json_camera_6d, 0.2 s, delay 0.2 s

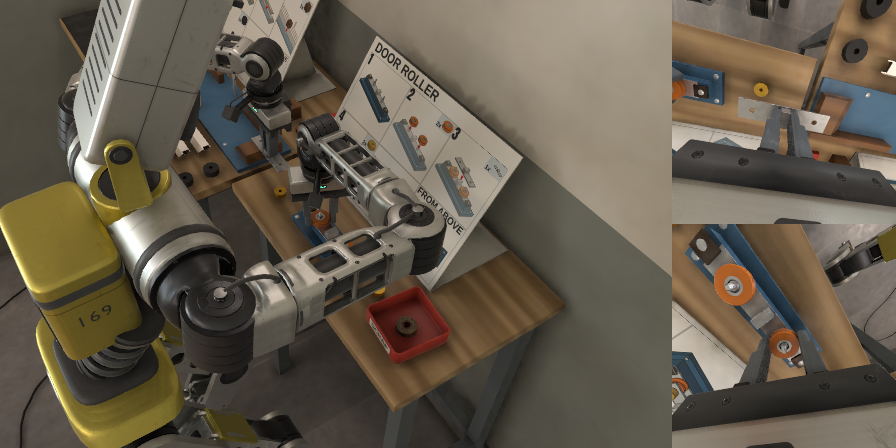R -30 -14 1253, -1 66 75, -99 11 -11, 37. L -134 -155 1311, -1 67 74, -53 -64 56, 11. Base. Camera 970, 1 -67 -74
{"right": {"position": [-0.030, -0.014, 1.253], "rotation": [0.156, 0.739, -0.655, -0.988, 0.108, -0.113], "gripper": 0.037}, "left": {"position": [-0.134, -0.155, 1.311], "rotation": [-0.848, 0.386, -0.364, -0.531, -0.636, 0.561], "gripper": 0.011}, "base": [0.000, 0.000, 0.000]}

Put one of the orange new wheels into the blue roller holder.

{"right": {"position": [-0.031, -0.012, 1.255], "rotation": [0.155, 0.737, -0.657, -0.988, 0.107, -0.113], "gripper": 0.031}, "left": {"position": [-0.134, -0.155, 1.311], "rotation": [-0.848, 0.387, -0.363, -0.530, -0.635, 0.561], "gripper": 0.000}, "base": [0.000, 0.000, 0.000]}
